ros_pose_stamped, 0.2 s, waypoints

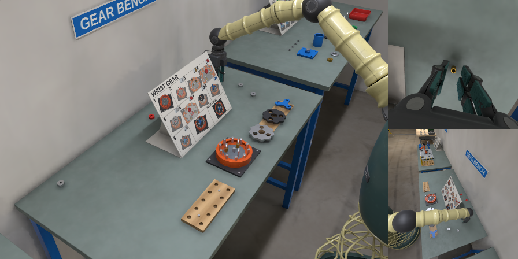R 825 -652 51, 0 0 -100, -44 -90 0, 30. Base. Camera 569 972 1019, 18 -76 -62, -98 -22 -1
pose: {position: {x: 0.8248, y: -0.6519, z: 0.0512}, orientation: {x: -0.974, y: 0.227, z: 0.001, w: 0.001}}
gripper: {position: 0.0300}
base: {forward: 0.0000, left: 0.0000, turn_left: 0.000}

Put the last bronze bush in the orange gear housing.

pose: {position: {x: 0.8245, y: -0.6522, z: 0.0414}, orientation: {x: -0.953, y: 0.301, z: 0.002, w: 0.001}}
